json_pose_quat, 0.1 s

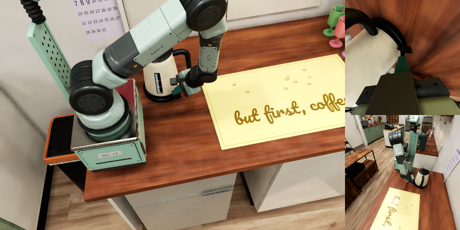R 243 175 978, -51 35 -79, 28 -80 -53, 0. Camera 210 -570 1819, 0 60 -80, 99 -13 -9
{"arm": {"position": [0.243, 0.175, 0.978], "rotation": [0.239, -0.922, -0.208, 0.222], "gripper": 0.000}}

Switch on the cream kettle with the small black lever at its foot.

{"arm": {"position": [0.243, 0.176, 0.964], "rotation": [0.239, -0.923, -0.207, 0.220]}}
